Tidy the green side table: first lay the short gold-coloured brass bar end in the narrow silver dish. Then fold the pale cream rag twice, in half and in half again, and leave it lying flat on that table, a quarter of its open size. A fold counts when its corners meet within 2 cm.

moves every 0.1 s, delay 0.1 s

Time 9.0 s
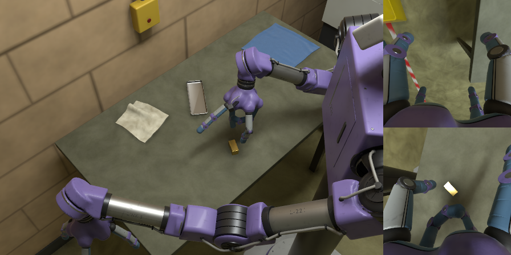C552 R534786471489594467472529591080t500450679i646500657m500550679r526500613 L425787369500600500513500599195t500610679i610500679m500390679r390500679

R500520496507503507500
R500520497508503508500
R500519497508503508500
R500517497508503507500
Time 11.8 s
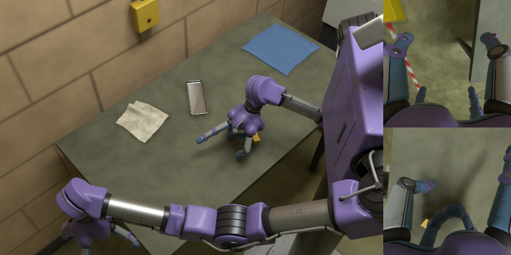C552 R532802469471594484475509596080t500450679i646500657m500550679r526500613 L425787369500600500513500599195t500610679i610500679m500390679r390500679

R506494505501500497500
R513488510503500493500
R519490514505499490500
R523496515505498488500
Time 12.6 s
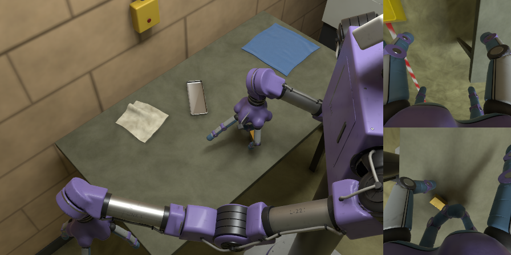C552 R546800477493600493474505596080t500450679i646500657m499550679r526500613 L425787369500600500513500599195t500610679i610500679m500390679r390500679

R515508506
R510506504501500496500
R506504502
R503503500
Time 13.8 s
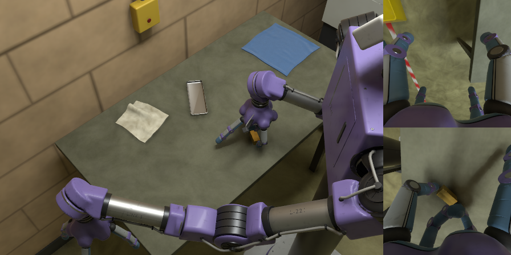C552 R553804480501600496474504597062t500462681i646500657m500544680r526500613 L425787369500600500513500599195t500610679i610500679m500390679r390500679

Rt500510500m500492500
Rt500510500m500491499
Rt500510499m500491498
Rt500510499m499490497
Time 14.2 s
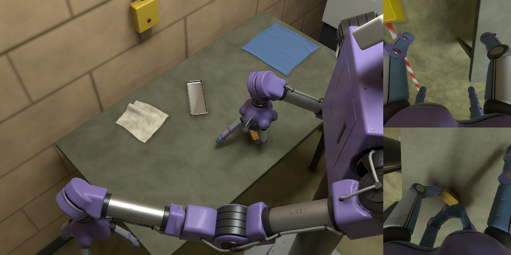C552 R553803480501600496474504597048t500471682i646500657m500538681r526500613 L425787369500600500513500599195t500610679i610500679m500390679r390500679

Rt500510499
Rt500511499
Rt500513497
Rm500489497
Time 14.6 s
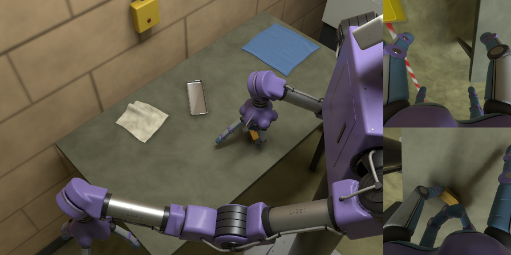C552 R553803480501600496474504596047t500473685i646500657m500539681r526500613 L425786369500600500513500599195t500610679i610500679m500390679r390500679

Rt500523489m500494501
hold
Rm500491499
Rt500515492m500484496
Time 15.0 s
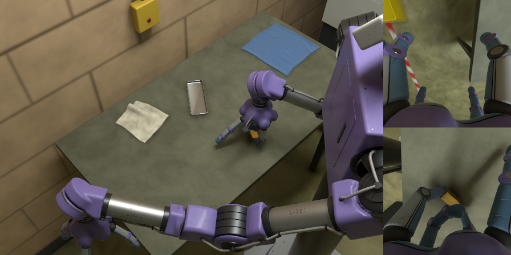C552 R553803480501600496474504597046t500480682i646500657m500546685r526500613 L425786369500600500513500599195t500610679i610500679m500390679r390500679

R501502501500500499500t500513494m500481495
Rt500512494
R500502500
hold
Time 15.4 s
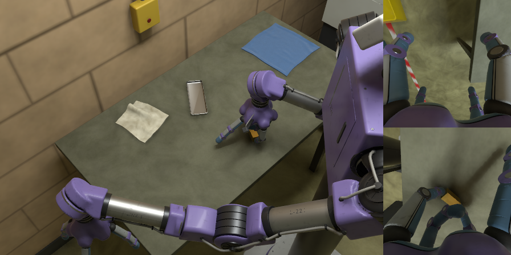C552 R553803480501600497474503597046t500479682i646500657m500545685r526500613 L425787369500600500513500599195t500610679i610500679m500390679r390500679

hold
hold
R495495504499500500500
R490488509498500501500
R485482514497500501500
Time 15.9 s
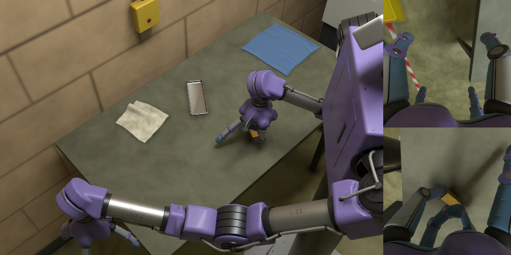C552 R551802481501600496474504597047t500480682i646500657m500546685r526500613 L425787369500600500513500599195t500610679i610500679m500390679r390500679

R483478515497500501500
R478478520498501501500
R470481526498502500500
R464485532499503500500
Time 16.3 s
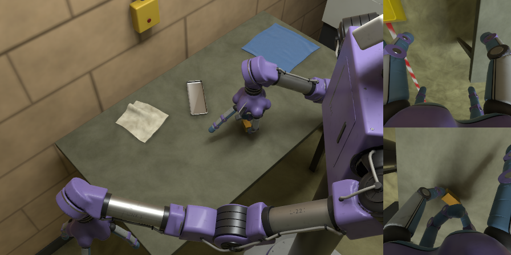C552 R543794489499600493475506597047t500480682i646500657m500546685r526500613 L425786369500600500513500599195t500610679i610500679m500390679r390500679

R460490535500503500500
R458494536501504500500
R457496537502504500500
R458497536502504500500
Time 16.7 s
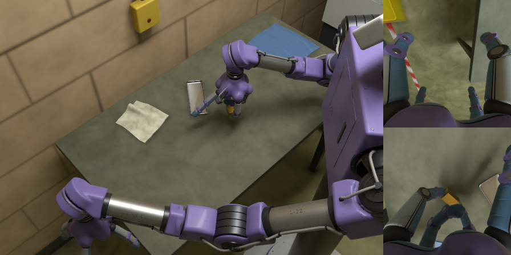C552 R526790503500600493480507598047t500480682i646500657m500546685r526500613 L425786369500600500513500599195t500610679i610500679m500390679r390500679

R459497535502504500500
R460498534502504500500
R463499531502503501500
R468503527502503501500
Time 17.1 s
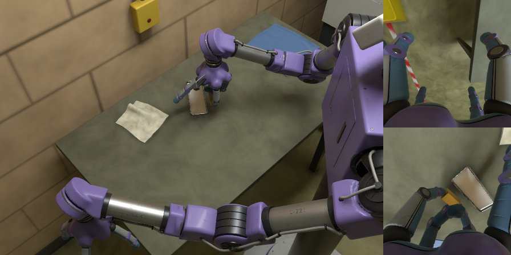C552 R509789518502600494486506599047t500480682i646500657m500546685r526500613 L425787369500600500513500599195t500610679i610500679m500390679r390500679

R474508522502502501500
R479513517502501501500
R486517512
R491517508
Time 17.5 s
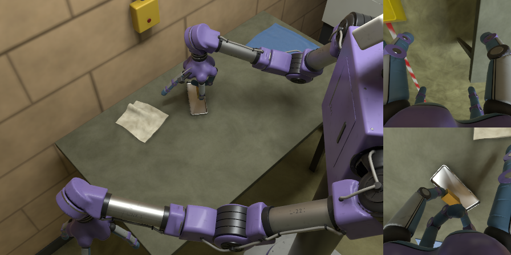C552 R498794528501600495489505599047t500480682i646500657m500546685r526500613 L425787369500600500513500599195t500610679i610500679m500390679r390500679

R494514505
R496509502
hold
R500500500
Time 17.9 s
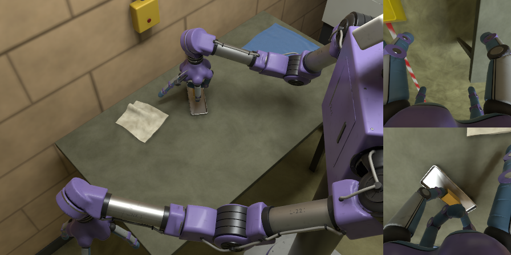C552 R496799529501600496488504599047t500480682i646500657m500546685r526500613 L425787369500600500513500599195t500610679i610500679m500390679r390500679

hold
hold
R500500500
R500502500
R500504500
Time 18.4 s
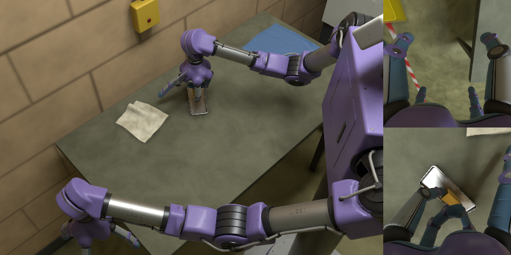C552 R496799529500600496488504599047t500480682i646500657m500546685r526500613 L425787369500600500513500599195t500610679i610500679m500390679r390500679

R500505500
R500505500
R500505500
R500505499
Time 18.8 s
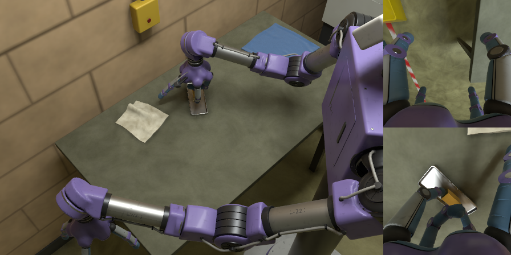C552 R496801529501600496488504599047t500480682i646500657m500546685r526500613 L425787369500600500513500599195t500610679i610500679m500390679r390500679

R500505500
R500499500
hold
hold
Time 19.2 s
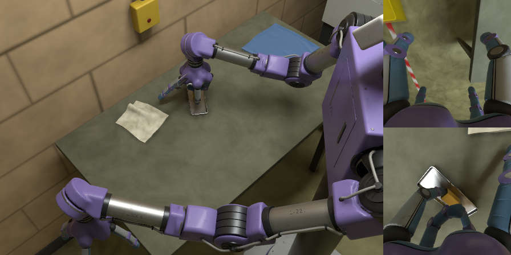C552 R496802529500600497488503599047t500480682i646500657m499546685r526500613 L425787369500600500513500599195t500610679i610500679m500390679r390500679

hold
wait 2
Rt500495499m500509500
Rt500492500m500507499
Rt500491501m500506499
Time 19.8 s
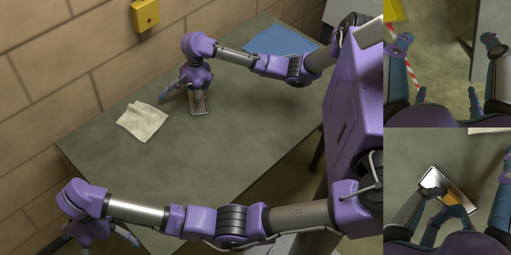C552 R496802529500600496488504599054t500477681i646500657m500550685r526500613 L425787369500600500513500599195t500610679i610500679m500390679r390500679

Rt500490501m500506499
R500501500t500490500m500505498
Rt500490500m500505498
Rt500490499m500505498
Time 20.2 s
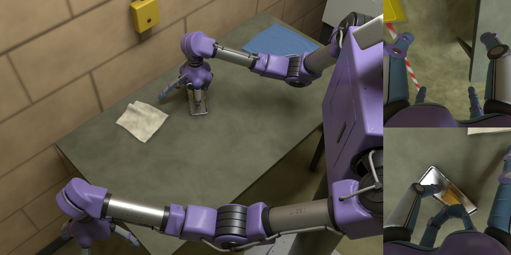C552 R496802529500600496488504599072t500464682i646500657m500556683r526500613 L425787369500600500513500599195t500610679i610500679m500390679r390500679

Rt500493498m500505498
Rt500496497m500505498
Rm500503498
Rm500500498
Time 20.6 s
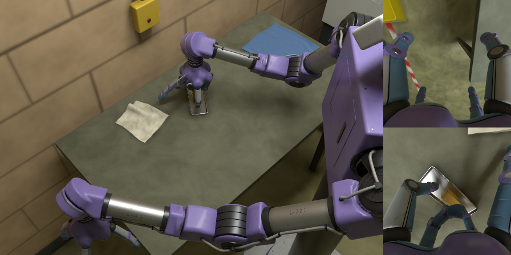C552 R496802529500600496488504599084t500458679i646500657m500561680r526500613 L425787369500600500513500599195t500610679i610500679m500390679r390500679

hold
hold
R500487500
R500473500
R500464500
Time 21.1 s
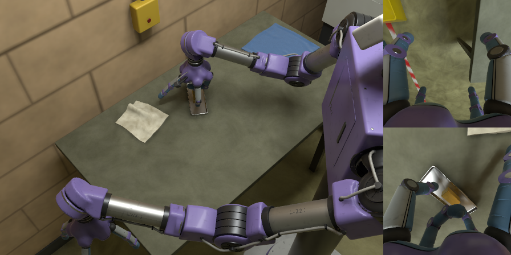C552 R496797529500600496488504599083t500457679i646500657m500560679r526500613 L425787369500600500513500599195t500610679i610500679m500390679r390500679

R500464501
R500477501
hold
R500500500
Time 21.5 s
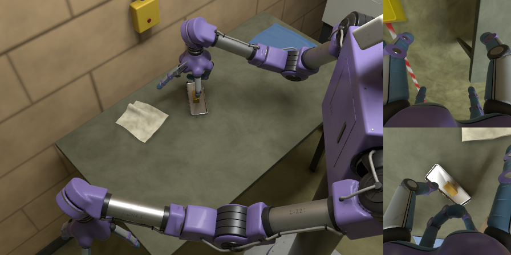C552 R496787529500600497488503599083t500457679i646500657m500560679r526500613 L425787369500600500513500599195t500610679i610500679m500390679r390500679

hold
hold
R495498496t500512500m500488500r459500557
R490496492500500501500r381500571
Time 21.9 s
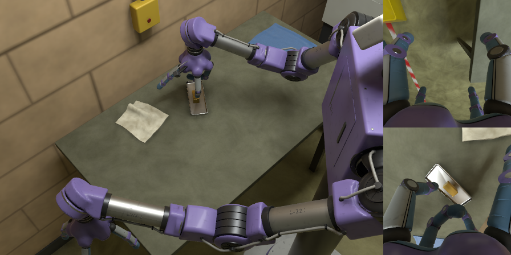C552 R496787529500600496488504599079t500459679i646500657m500558679r523500623 L425786369500600500513500599195t500610679i610500679m500390679r390500679

R485495487500499502500t500512500m500488500r331500534
R483495485499498502500m500487500
R478497480500493503500m500487500
R474499478501488503500m500487500
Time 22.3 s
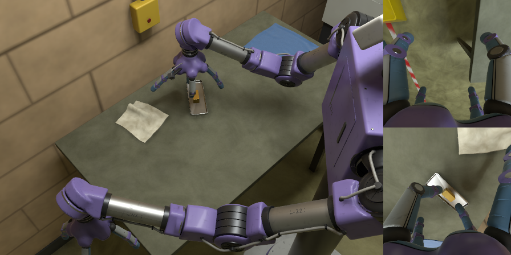C552 R488785522497600496484504599051t500471679i646500657m500542679r361500663 L425787369500600500513500599195t500610679i610500679m500390679r390500679

R472502475501483502500m500487500
R470504475502480500500t500505498i498500501m500493497r499500500
R471505475503479499500t500500499i500500501m500495500r499500499
R471505475502479499500t500499500m500497500
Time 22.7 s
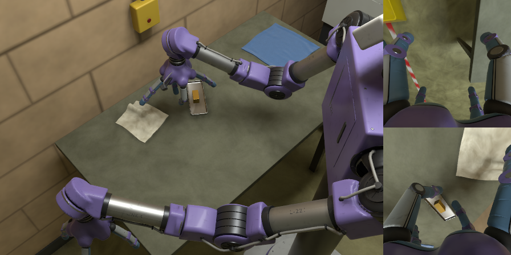C552 R475787511499600497454502589038t500473678i645500658m500530678r355500658 L425787369500600500513500599195t500610679i610500679m500390679r390500679

R473504477502480500500
R475504479502481500500i501500500
R478504480501483500500
R479504482501485501500
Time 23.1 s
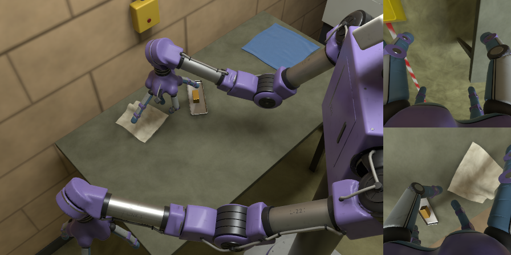C552 R466788503501600498434502575038t500471679i646500657m500529679r354500657 L425787369500600500513500599195t500610679i610500679m500390679r390500679

R481503484501487501500
R484503486501488501500
R486502488501490500500
R489502490501491500500
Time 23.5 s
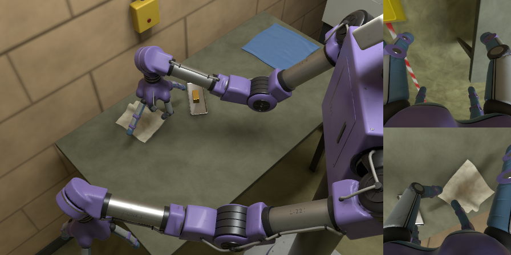C552 R459790497501600500422501562038t500471679i646500657m500529679r354500657 L425786369500600500513500599195t500610679i610500679m500390679r390500679

R491501493500494501500
R495502496500496501500
R496500497500497500500
R497500497
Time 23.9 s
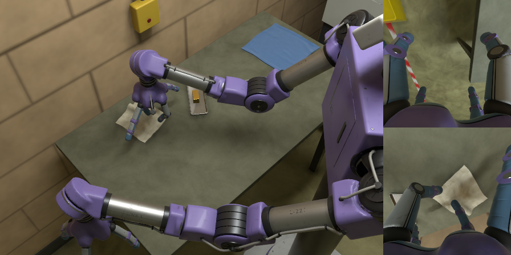C552 R456790494501600500417501556038t500471679i646500657m500529679r354500657 L425786369500600500513500599195t500610679i610500679m500390679r390500679

hold
hold
hold
R500510500500499501500
R500520501
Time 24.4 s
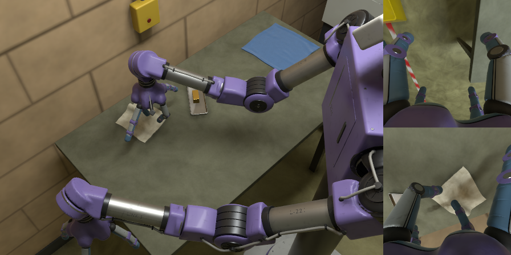C552 R455790494501600500417501556038t500471679i646500657m500529679r354500657 L425787369500600500513500599195t500610679i610500679m500390679r390500679

R500524501
R499522501500499501500
R500519500
R500517500
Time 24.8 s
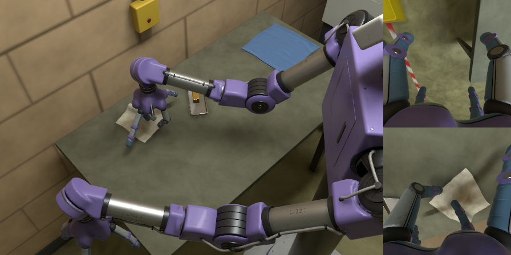C552 R455801494500600500416500554038t500471679i646500657m500529679r354500657 L425786369500600500513500599195t500610679i610500679m500390679r390500679

R500512500
R500509500
R500505500
hold
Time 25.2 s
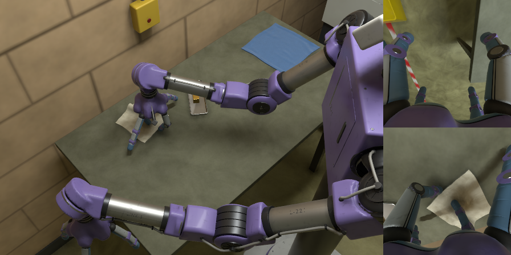C552 R455805494500600500416500554037t500471679i646500657m500528679r354500657 L425786369500600500513500599195t500610679i610500679m500390679r390500679

hold
Rt500505500m500496500
hold
Rt500505500m500496500
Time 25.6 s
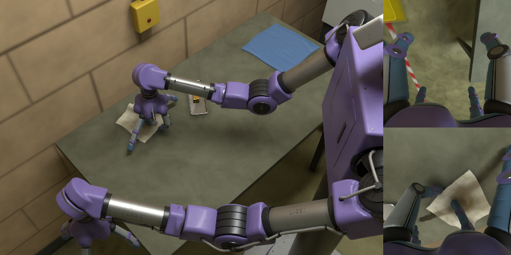C552 R455805494499600500416499554031t500475679i646500657m500525678r354500657 L425787369500600500513500599195t500610679i610500679m500390679r390500679

Rt500505500m500496501
R500501500t500505500m500496501
R500502500t500505500m500496501
Rt500505500m500495500
